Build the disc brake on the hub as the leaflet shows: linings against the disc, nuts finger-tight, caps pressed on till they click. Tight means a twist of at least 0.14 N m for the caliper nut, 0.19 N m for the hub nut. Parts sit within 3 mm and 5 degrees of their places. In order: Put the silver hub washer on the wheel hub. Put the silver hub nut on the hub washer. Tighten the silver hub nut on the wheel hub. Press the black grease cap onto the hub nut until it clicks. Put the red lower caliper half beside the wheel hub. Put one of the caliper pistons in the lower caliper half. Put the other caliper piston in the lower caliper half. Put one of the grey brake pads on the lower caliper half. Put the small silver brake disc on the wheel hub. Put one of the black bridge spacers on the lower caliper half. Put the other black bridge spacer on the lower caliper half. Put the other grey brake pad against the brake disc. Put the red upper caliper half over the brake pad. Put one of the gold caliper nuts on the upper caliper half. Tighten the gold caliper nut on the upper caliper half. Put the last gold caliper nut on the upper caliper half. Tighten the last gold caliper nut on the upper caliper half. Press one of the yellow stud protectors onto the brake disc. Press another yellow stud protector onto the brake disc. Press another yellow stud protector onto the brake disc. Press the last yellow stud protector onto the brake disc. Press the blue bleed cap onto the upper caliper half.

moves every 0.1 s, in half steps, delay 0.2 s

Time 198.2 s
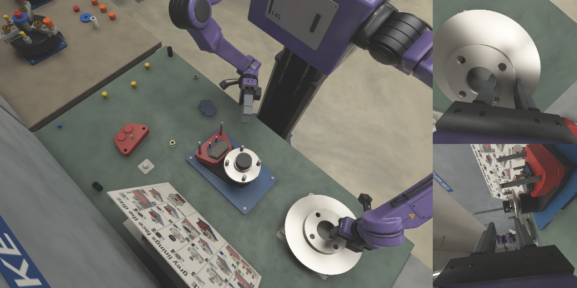C564 R530685365490499401500600499040e486619407 L602708273501600498590498457041e655608321

L496494501e491500494
L496494501e493502494
L498494502e493502494
Le493502494
L498496502e497502497
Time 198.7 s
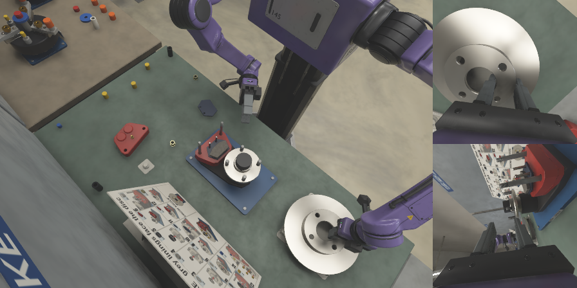C564 R530685365490499401500600499040e486619407 L602709273499600499590500457040e653607320

Le497504497
Le495504497
Le495504497
Le497504497
Le497504497
